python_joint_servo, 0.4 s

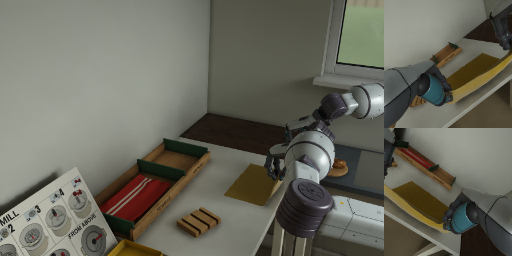R joints -14 113 61 120 74 -60 53, 732 -291 979, 9 1 -100, 99 9 9, 0, tips 21 45 154, 31 62 155, 5 62 155. L joints 143 31 -91 117 63 -84 83, 719 -46 979, 10 -1 -100, -99 8 -10, 0, tips 21 -46 154, 29 -63 155, 6 -64 155. Torso joints 255. Base. Camera 339 1370 1803, 43 -81 -41, -88 -48 1
right.servo_j([-0.239, 1.980, 1.064, 2.094, 1.286, -1.053, 0.928])
right.gripper.move(0.000)
right.move_thumb(0.021, 0.045, 0.154)
right.move_index(0.031, 0.062, 0.155)
right.move_middle(0.005, 0.062, 0.155)
left.servo_j([2.498, 0.534, -1.590, 2.035, 1.099, -1.470, 1.453])
left.gripper.move(0.000)
left.move_thumb(0.021, -0.046, 0.154)
left.move_index(0.029, -0.063, 0.155)
left.move_middle(0.006, -0.064, 0.155)
torso.move(0.255)
base.move(0.000, 0.000, 0.000)

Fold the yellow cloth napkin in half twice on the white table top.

right.servo_j([-0.273, 2.117, 1.063, 1.892, 1.479, -1.090, 0.799])
right.move_thumb(0.023, 0.064, 0.148)
right.move_index(0.029, 0.051, 0.150)
right.move_middle(0.006, 0.057, 0.152)
left.servo_j([2.482, 0.497, -1.577, 1.834, 1.257, -1.442, 1.280])
left.move_thumb(0.022, -0.063, 0.148)
left.move_index(0.029, -0.051, 0.151)
left.move_middle(0.006, -0.059, 0.152)
